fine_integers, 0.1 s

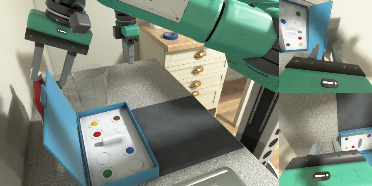R 577 -174 178, 0 -1 -100, 9 100 -1, 44. L 840 37 275, 43 -2 -90, 90 -9 43, 44. Base. Camera 825 454 485, -34 -75 -57, -90 43 -2
57672,-17364,17786,-1335,-31341,87,4359,84048,3683,27452,20626,18842,4464,4415,0,0,0

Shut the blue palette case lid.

57669,-17375,17790,-1336,-31343,90,4359,84300,3631,26963,20623,18844,4460,4415,3,-4,-3
